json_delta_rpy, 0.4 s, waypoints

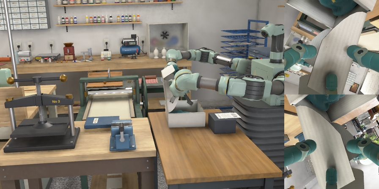R 581 -152 199, 16 86 -49, -45 50 74, 49, tips 0 -33 147, 28 16 147, -28 16 147. L 603 118 198, 1 -87 -49, 52 42 -74, 49, tips 0 33 147, 28 -16 147, -28 -16 146. Base. Camera 872 1628 622, -6 -96 -27, -100 7 -3

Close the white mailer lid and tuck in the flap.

{"right": {"position": {"x": -7.4, "y": 7.0, "z": -2.5}, "rotation": {"roll": -0.5, "pitch": -1.5, "yaw": 1.2}, "grip": 0.36, "thumb": {"thumb_x": 0.0, "thumb_y": -0.2, "thumb_z": 0.1}, "index": {"index_x": 0.3, "index_y": 0.1, "index_z": 0.1}, "middle": {"middle_x": -0.9, "middle_y": 1.8, "middle_z": 0.6}}, "left": {"position": {"x": -8.3, "y": -5.5, "z": -2.4}, "rotation": {"roll": 0.1, "pitch": -1.7, "yaw": -1.0}, "grip": 0.37, "thumb": {"thumb_x": 0.0, "thumb_y": -0.1, "thumb_z": -0.3}, "index": {"index_x": 0.7, "index_y": -0.3, "index_z": -0.4}, "middle": {"middle_x": -2.7, "middle_y": -2.7, "middle_z": 0.8}}, "base": {"forward": 0.0, "left": 0.1, "turn_left": 0.0}}
